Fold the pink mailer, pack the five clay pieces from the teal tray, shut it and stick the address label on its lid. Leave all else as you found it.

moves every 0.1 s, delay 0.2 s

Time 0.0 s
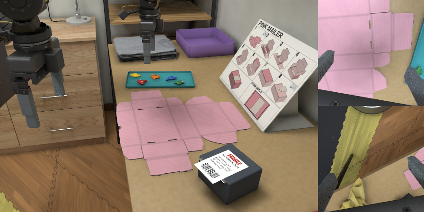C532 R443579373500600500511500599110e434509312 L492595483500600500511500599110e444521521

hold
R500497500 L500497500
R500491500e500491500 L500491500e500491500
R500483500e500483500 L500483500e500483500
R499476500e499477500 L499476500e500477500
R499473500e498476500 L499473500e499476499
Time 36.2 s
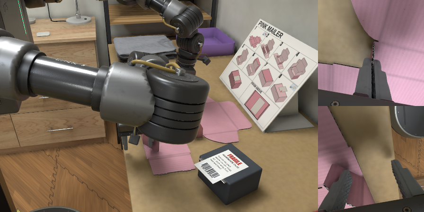C532 R485642420495597525402499482062e504560346 L520638489488599498519500402002e474542507

R501499533e503496533
R490498530500502499500e501500533
R485497523500504500500e500501526
R488497513
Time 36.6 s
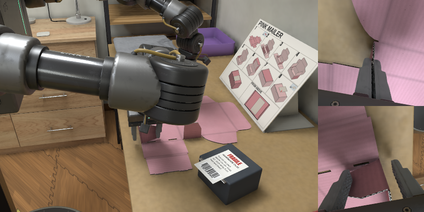C532 R489641432495597525401500483062e505558356 L519638489488599498517500401002e474541507

hold
hold
hold
hold
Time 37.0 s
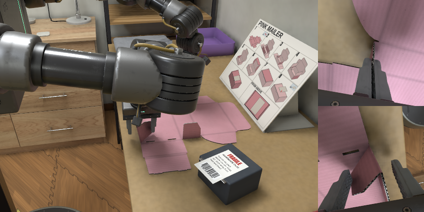C532 R485640437496597525401500486062e505559363 L519638489488599498517500401002e474542507

hold
L499499500
hold
L500499500
hold
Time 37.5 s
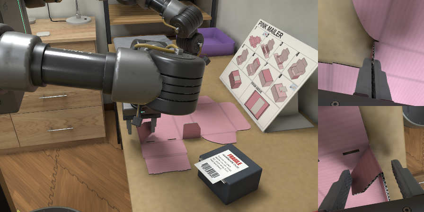C532 R485640437496597525401500486062e505559363 L519638489488599498517500402002e474541507

hold
R499500500500500500496 L500500500500499500506
hold
hold
R500500500500500500496
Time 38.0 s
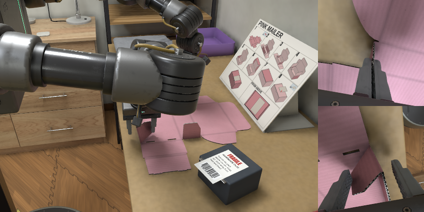C532 R485640437496597525401500486062e505559363 L519638489488599498517500402002e474541507

hold
R500500500500500500496
hold
R500500500500500500496
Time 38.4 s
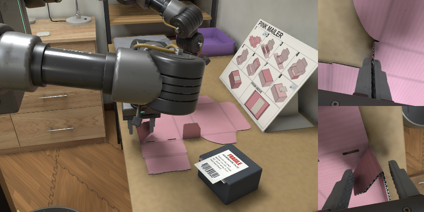C532 R485640437496597525401500486055e505559363 L519638489488599498518500402003e474541507

hold
R499500500500500500496
hold
R499500500500500500496
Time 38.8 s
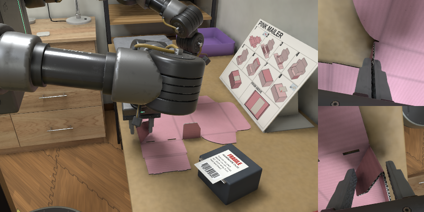C532 R485640437496597525401500486047e505559363 L519638489488599498518500402003e474541507

R500500500
R500500500500500500496
hold
R500500500500500500496
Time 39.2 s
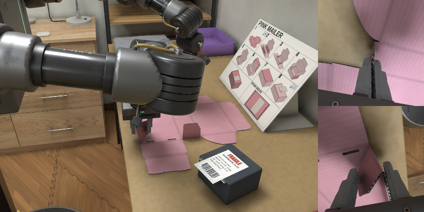C532 R485640437496597526401500486039e505559363 L519638489487599498518500402003e474541507

hold
R500500500500500500496
hold
R500500500500500500496
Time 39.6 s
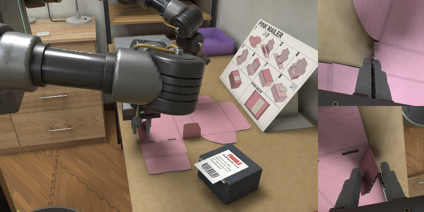C532 R485640437496597526401500486031e505559363 L519638489488599498518500402003e474541507

hold
R500500500500500500496
hold
R500500500500500500496
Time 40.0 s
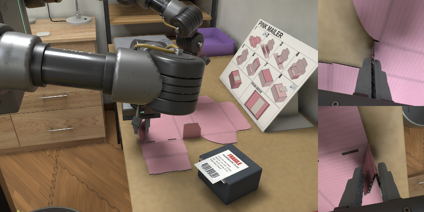C532 R485640437496597526401500486024e505559363 L519638489488599498518500402003e474541507

hold
R500500500500500500496
hold
R499500500500500500497
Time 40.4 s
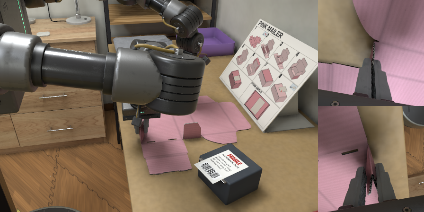C532 R485640437497597526401500486016e505559363 L519638489488599498518500402003e474541507

hold
R500500500500500500497
hold
hold
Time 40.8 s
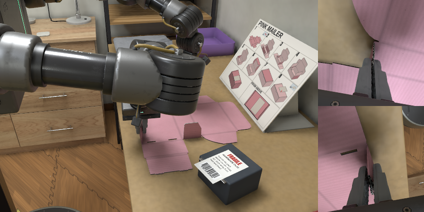C532 R485640437497597526401500486009e505559363 L519638489488599498518500402003e474541507

hold
hold
L499500500500500498500
L495498500502500490500
L491495499504500481500e484495550
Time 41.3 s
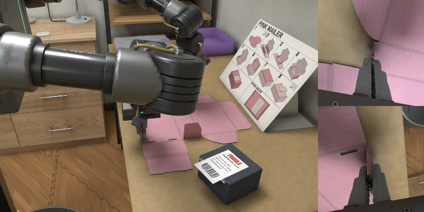C532 R485640437496597525401500486007e505559363 L519638489488599498518500402003e474541507

R499499501 L488493498504500475500e479504557
L486494498504501471500e479512551
L483494496505501468500e481511538
L478496494504501472500
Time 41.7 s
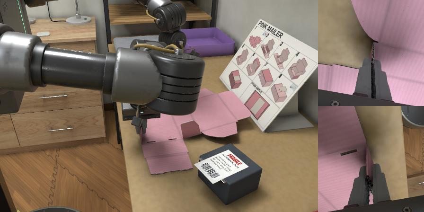C532 R485640437496597525401499486007e505559363 L516636489516599504519501402003e469540523

L475500493502501480500
L475506492501502489500
L475512491500502495500
L475521491499502499506
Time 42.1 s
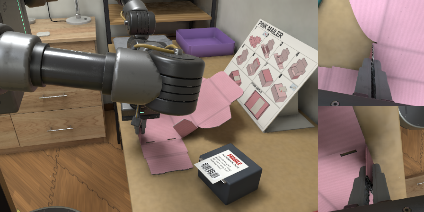C532 R484640436495597525401498485007e505559363 L509633488551585511520501402003e464544534

L476529492499503501500
L482530494499503502500
L490524496499502503506
L495515498
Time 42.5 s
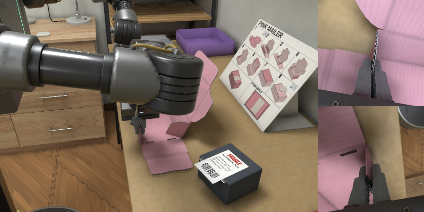C532 R484640436495597525401499486007e505559363 L500638486557581512519500402003e464549532

L497509498
hold
hold
hold
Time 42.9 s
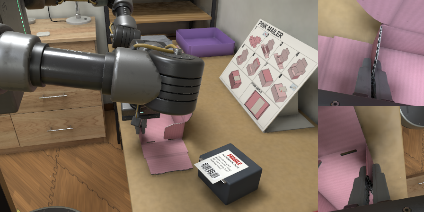C532 R484640436496597525401499486007e505559363 L498642486556582511519500402003e464553532

hold
R502500502501500500540 L500505499500501501490
R502500502501500500540
R502500502501500499538
hold
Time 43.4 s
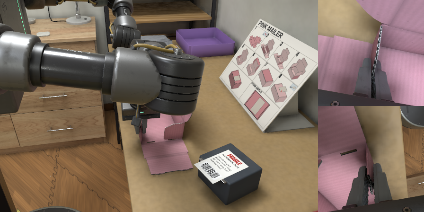C532 R485640437496597525401499486017e505559363 L498643486556582511518500402003e464553532

R500500500500500500500 L500504499
hold
hold
hold
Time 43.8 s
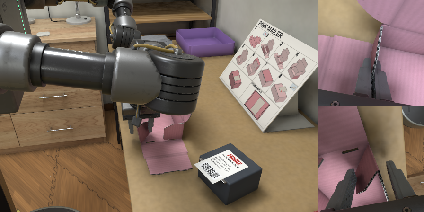C532 R485640437496597526401500486048e505559363 L498643486556582511518500402002e464553532

R502500492
R506499474
R511498459500495499500
R516498457501482495500
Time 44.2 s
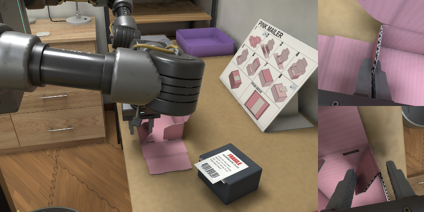C532 R485640435496597526401500486048e505559362 L498643486556582510518500402002e464553532

R519498464503469492500
R520497473503461489500
R520497480503458488500e496490474
R520497482503456488500e496489478
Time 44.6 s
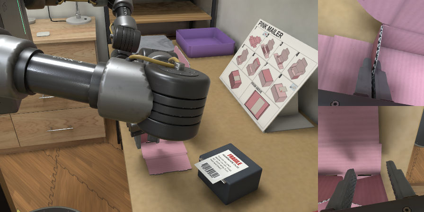C532 R492639418496596527410509457048e504557344 L498643485556582511518500402002e464553532

R520498482503457488500e496489479
R520498481503457488500e496489481
R520498481503457488500 L500504500499500502500
R520498482504456488500 L500504500498500502500
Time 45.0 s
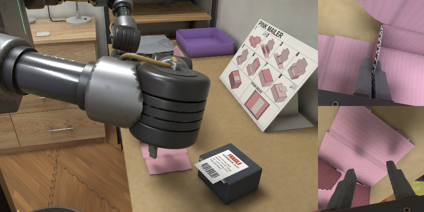C532 R500638411496596529454524414048e502553334 L498643485556582510518500402002e464553532

R517504484503462489500 L500504500497501501500
R511519489502475493500
R505527497501487496500 L499504500497500501500
R501519505
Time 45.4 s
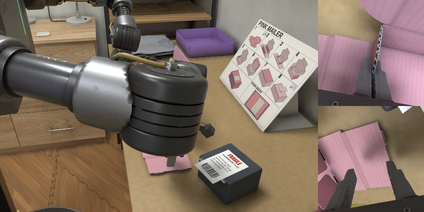C532 R507638404494595530511531405048e500550327 L498643486556582509518498402002e463554534

R499503510
R498488510500501498500
R499480508501501497500
R499477510502501495500e502483502
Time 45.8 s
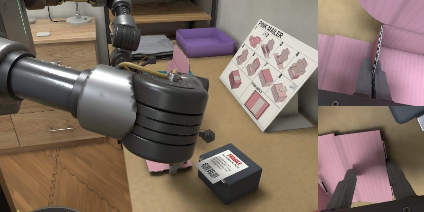C532 R507644405494595530518530407048e500554329 L498643486556582508518496402002e462554535

R498476514502502493500e502485503
R497472520503504490500e503485508
R495469525503504488500 L499505499499501501500
R494470530503504488500 L499506498500501501500
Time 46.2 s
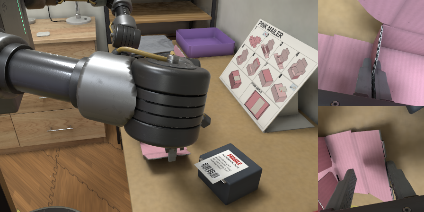C532 R506634409503595531518530406048e501548329 L498643486556582508518497402002e462554535

R494472535503504489500 L500508498501501502500
R492476541503503490500 L500510498
R491481546502503491500 L499510499501501503500
R491489550502503493500 L499510499
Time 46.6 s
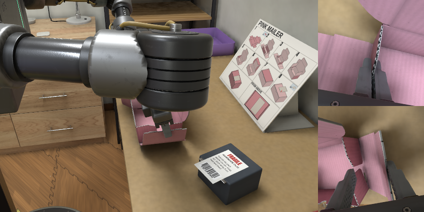C532 R504622421521592534518531407048e504542339 L498643486557581510518499402002e463554533

R491499552502502494500e501494565
R491507552501502495500 L500510499
R493510542501501496500
R497507524
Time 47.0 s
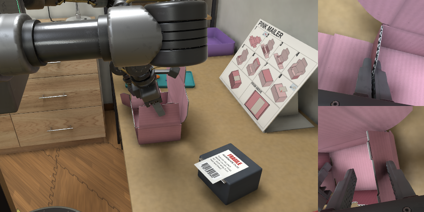C532 R500619441532588535518531407048e506537363 L498643486558581511518500402002e464555532

R500503508501500499500
hold
hold
hold
